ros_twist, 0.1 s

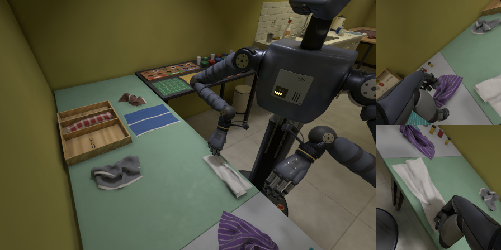R 281 -177 28, -13 -2 -99, 98 16 -13, 0, tips 21 44 80, 17 50 125, 6 44 75, -10 40 66, -22 38 60. L 403 121 177, 13 -4 -99, -96 25 -14, 60, tips 15 -9 124, 21 -84 125, 4 -84 125, -13 -85 122, -28 -87 109. Base. Camera 890 148 732, -59 -53 -61, -68 74 2

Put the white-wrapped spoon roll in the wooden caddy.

right_twist: {linear: {x: 0.062, y: 0.069, z: 0.082}, angular: {x: 0.13, y: -0.13, z: -0.46}}
right_gripper: {position: 0.000}
right_thumb: {thumb_x: 0.000, thumb_y: 0.000, thumb_z: 0.000}
right_index: {index_x: 0.006, index_y: -0.016, index_z: -0.006}
right_middle: {middle_x: 0.000, middle_y: 0.000, middle_z: 0.000}
right_ring: {ring_x: 0.000, ring_y: 0.000, ring_z: 0.000}
right_little: {little_x: 0.000, little_y: 0.000, little_z: 0.000}
left_twist: {linear: {x: 0.000, y: 0.000, z: 0.000}, angular: {x: 0.00, y: 0.00, z: 0.00}}
left_gripper: {position: 0.060}
left_thumb: {thumb_x: 0.000, thumb_y: 0.000, thumb_z: 0.000}
left_index: {index_x: 0.000, index_y: 0.000, index_z: 0.000}
left_middle: {middle_x: 0.000, middle_y: 0.000, middle_z: 0.000}
left_ring: {ring_x: 0.000, ring_y: 0.000, ring_z: 0.000}
left_little: {little_x: 0.000, little_y: 0.000, little_z: 0.000}
cmd_vel: {linear: {x: 0.000, y: 0.000}, angular: {z: 0.00}}
